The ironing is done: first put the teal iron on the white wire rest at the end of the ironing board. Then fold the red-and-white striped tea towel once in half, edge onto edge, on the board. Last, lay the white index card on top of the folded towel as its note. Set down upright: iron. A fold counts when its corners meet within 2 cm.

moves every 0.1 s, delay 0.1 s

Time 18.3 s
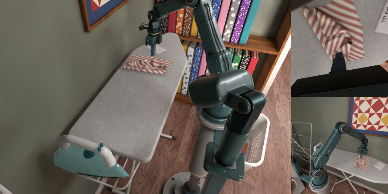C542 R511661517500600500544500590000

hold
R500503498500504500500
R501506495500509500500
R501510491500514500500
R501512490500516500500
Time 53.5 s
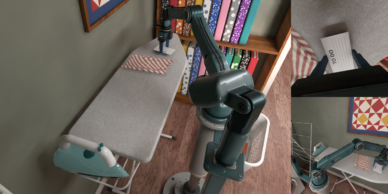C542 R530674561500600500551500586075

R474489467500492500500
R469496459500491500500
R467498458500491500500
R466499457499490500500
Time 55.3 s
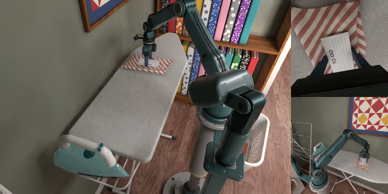C542 R505680528500600500527500596075

hold
hold
hold
R500496500
R500489500
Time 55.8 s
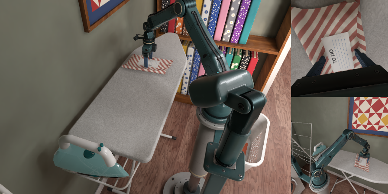C542 R505680528500600500527500596092

R500481499
R502474497
R505468491501500503508
R510465483502500508500
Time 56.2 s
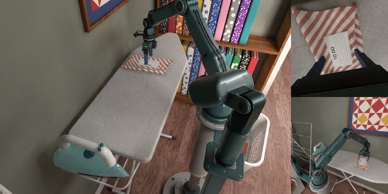C542 R505672527500600500527500596092

R514464476503500511515
R516464473503499511500
R514470476502500510503
R509479483501500507500
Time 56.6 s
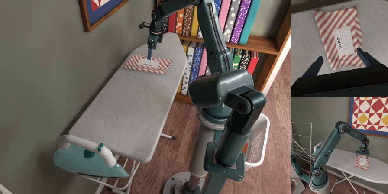C542 R511657517485599505527500596110

R505489491501500504500
R502495496
hold
hold
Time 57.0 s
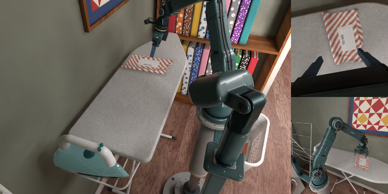C542 R513653514480598506527500596110

R500500500
hold
hold
hold
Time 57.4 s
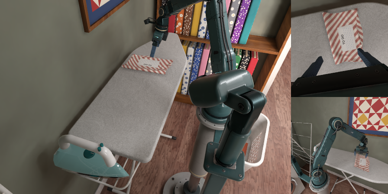C542 R513653514480598506527500596110

hold
hold
hold
hold
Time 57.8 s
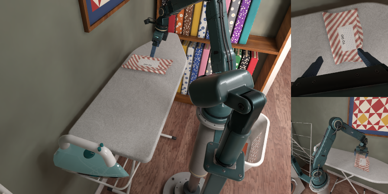C542 R513653514480598506527500596110

done
